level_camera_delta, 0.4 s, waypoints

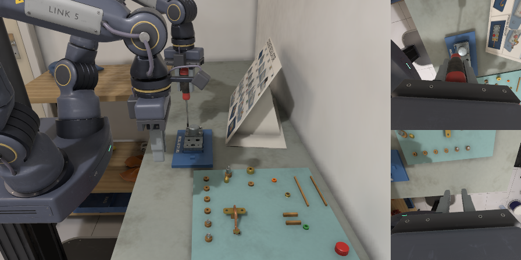R -80 303 487, 0 100 0, -1 0 -100, 24. L -42 316 878, 0 100 0, 95 0 -32, 29. Base. Camera 1350, -2 47 88, 100 4 0

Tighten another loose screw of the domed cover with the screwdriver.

R500500500 L499502501500607500472
